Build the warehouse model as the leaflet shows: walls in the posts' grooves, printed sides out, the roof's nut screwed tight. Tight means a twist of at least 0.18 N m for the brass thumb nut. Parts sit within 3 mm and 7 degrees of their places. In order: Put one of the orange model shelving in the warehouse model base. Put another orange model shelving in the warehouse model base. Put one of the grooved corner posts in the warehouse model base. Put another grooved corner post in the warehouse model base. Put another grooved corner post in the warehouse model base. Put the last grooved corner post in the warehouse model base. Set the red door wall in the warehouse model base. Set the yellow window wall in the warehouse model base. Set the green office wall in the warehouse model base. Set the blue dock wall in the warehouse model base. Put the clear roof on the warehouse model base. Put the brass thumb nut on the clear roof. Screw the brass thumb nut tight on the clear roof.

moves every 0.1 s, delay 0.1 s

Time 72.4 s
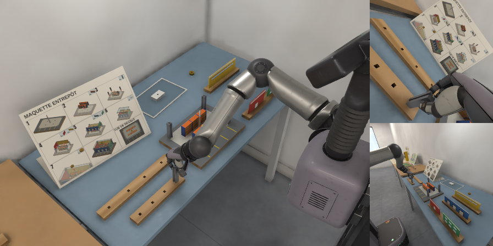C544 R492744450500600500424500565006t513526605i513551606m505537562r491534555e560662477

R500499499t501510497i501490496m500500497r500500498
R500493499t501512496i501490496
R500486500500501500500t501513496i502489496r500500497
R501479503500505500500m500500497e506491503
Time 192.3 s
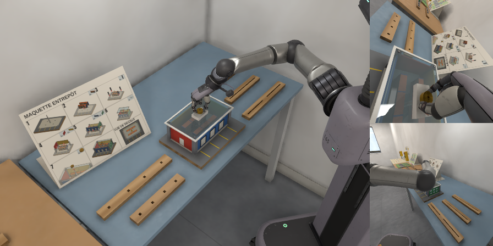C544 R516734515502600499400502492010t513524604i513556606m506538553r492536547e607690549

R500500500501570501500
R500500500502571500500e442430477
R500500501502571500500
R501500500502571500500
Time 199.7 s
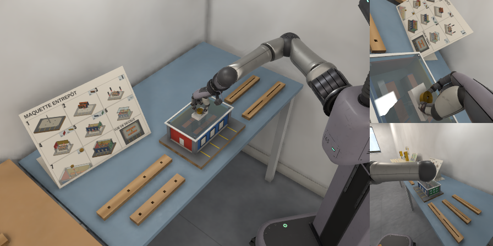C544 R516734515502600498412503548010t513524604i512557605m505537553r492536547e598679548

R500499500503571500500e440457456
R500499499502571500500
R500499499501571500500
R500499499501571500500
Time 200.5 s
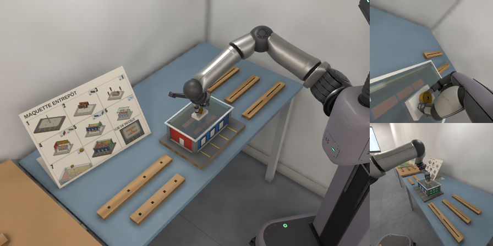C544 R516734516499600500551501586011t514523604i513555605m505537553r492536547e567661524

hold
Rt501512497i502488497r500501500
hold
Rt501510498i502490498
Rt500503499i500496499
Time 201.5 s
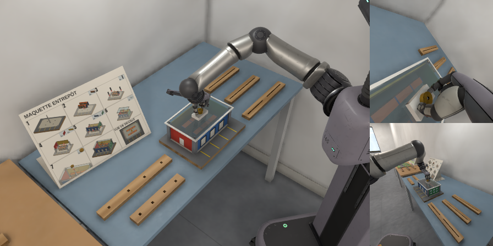C544 R515734516499600499548501588014t514521604i513559605m505537553r492536547e567661523

R502499498500427500500t499496500m500499506r500499504
R502499498500427500500m500499506r500500506
R501499498500427500500i500501500m500500505r500499505e558531548
R502499498500427501500r500499504
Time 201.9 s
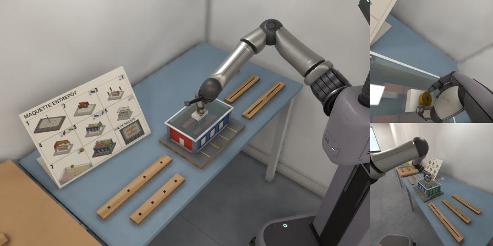C544 R515734516501600499469501595020t513516604i513562605m505536558r492535551e579660535

R501499497500429501500m500501502
R500500496500431501500e558579525
R499501497501432501500m500500501r500500501e544564511
R500500501501433501500e530537504
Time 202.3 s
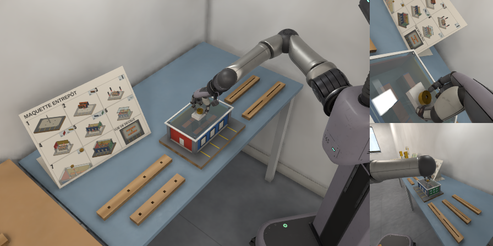C544 R516734515501600498409502542021t513516604i513563605m505537562r492534555e600681548

R500499503501434501500
R500499501500435501500
R500499499500435501500
R502499497499434501500i502498500
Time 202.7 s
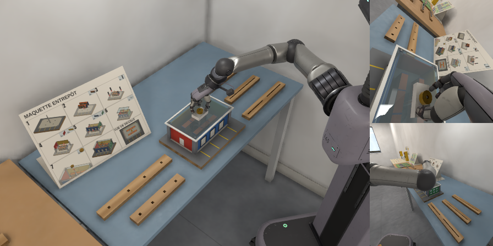C544 R516734516502600500405502468024t513516604i511568605m505536562r492534556e607689549

R504498495499433500500t500509499i503488499m500500499r500500499
R507498492499430499500t500520496i504477496m500500498r500500498
R510498488500426499500t502526492i506469492m500500497r500500497
R515498486499422498500t502520492i506469491m500500497
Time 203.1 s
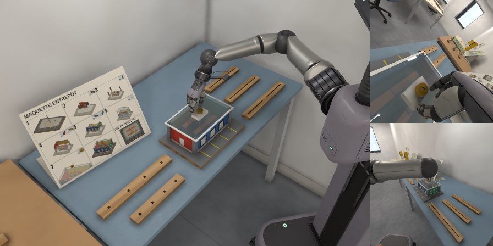C544 R511734519499600502457501410010t514529602i511565605m505536561r492534554e590672545

R512497492499422501500t499482504i500508502m500500502r500500502
R509499496499423498500t504479504i500510502m500500502
R508499499500424498500t507478504i500511502
R502499497500425499500t503490501i500505501m500500501
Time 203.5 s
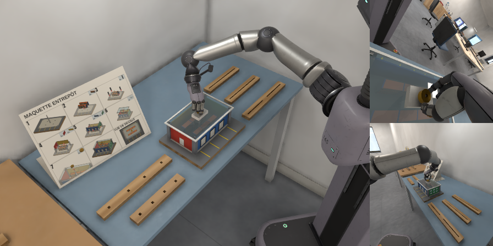C544 R516734516499600501533501405015t511520604i513561605m505536561r492534555e576668534

R500500496501429498500t501500500i499500500m500500501
R500499496501449498500t499504499i499498499
R502498498501472498500i500498499
Rt499502500
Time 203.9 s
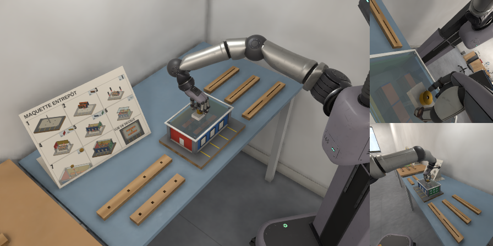C544 R516734516499600500590501456025t513513605i512564606m505536562r492534555e563668521

hold
Rt500501500
hold
hold
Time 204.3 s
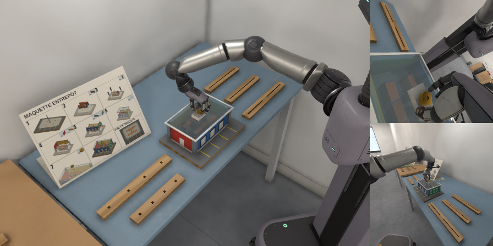C544 R516734516500600500593500465022t513515605i513563605m505536562r492534555e562668520

hold
R501499499
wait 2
Rt500504500i500496500
R501499499500501501500
R501498499500502501500t500504500i500496500
R501498499500503500500t500504500i500496500
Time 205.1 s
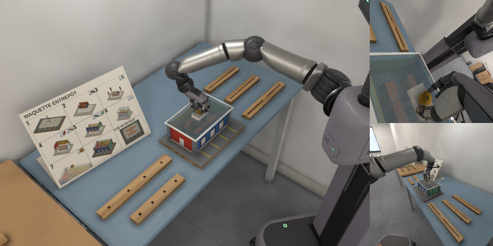C544 R516734516500600500593500464018t513518604i513561605m505536562r492534555e562668520

R501498500500503500500t500504500i500496500
R501499500500504500500t500504500i500496500
R501499499500510500500t500499500i500496500
R501500499500519500500t500503499i500497499
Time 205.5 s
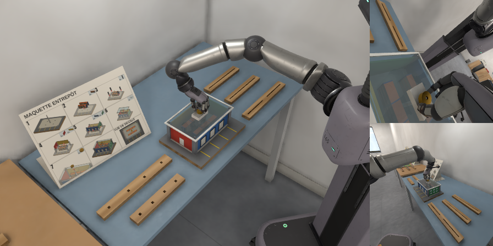C544 R516733516500600500592500460013t513521605i513557605m505536562r492534555e563668521

R501500499500536500500t501508498i501493498m500500498r500500498
R501500500500552500500t502514497i502489497m500500497e524503530
R501499500500564500500t502513497r500500497
R501499500500569500500i501489497m500500497
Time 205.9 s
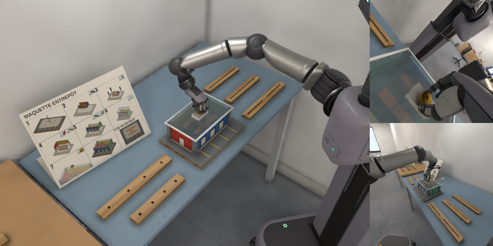C544 R516734516500600501574501432011t512522604i513555605m506536560r492534554e566668525

R501499500500570500500r500500498
R502499500500571500500m500500497r500500498
R502500500500570500500t503511497r500500498
R502500500499569501500
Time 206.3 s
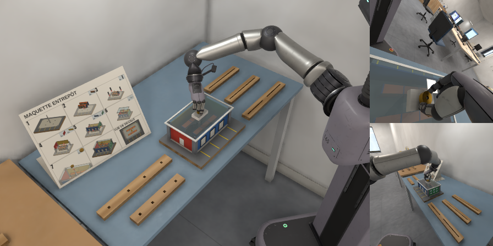C544 R516734516501600502503502400010t511524604i513557605m506536557r492534551e582668539

R501501498499566501500t503509498m500500498r500500498
R500500496499565502500e548564515
R499500497500565502500e536553506
R500499498500567502500i502486496m500501498r500501498
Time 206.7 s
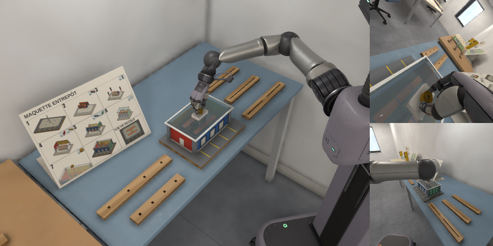C544 R516734516502600501433502426010t511525604i512557605m506536555r492534549e601683549

R500499499501567501500
R500499499501568501500
R500499499501568501500
R501499499501569501500t504510497i502488497r500501500
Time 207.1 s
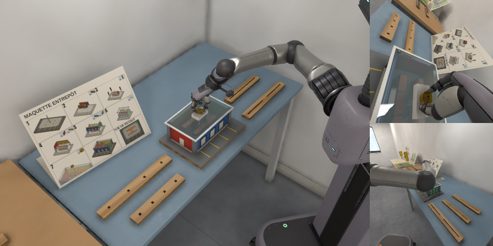C544 R516734515502600499400502493010t511524604i512557605m506537553r492535547e607690549

R501500500501570501500
R501500500502571501500
R500500500502571501500
R500500499502571500500
